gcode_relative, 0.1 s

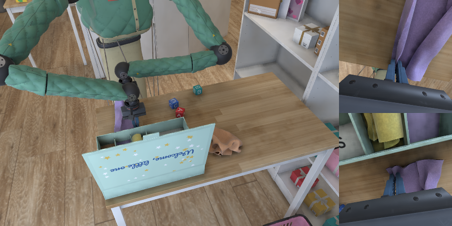R 566 -140 20, 0 0 -100, -15 -99 0, 4. L 382 -113 16, 0 0 -100, -16 -99 0, 5. Base. Camera 1492 -335 962, -67 28 -68, 42 91 -4

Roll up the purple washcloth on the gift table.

T1 G91 G1 X0.0 Y-0.3 Z2.1 A0.0 B0.0 C0.0 S0.0
T2 G91 G1 X-0.5 Y0.1 Z1.0 A0.0 B0.0 C0.0 S4.5
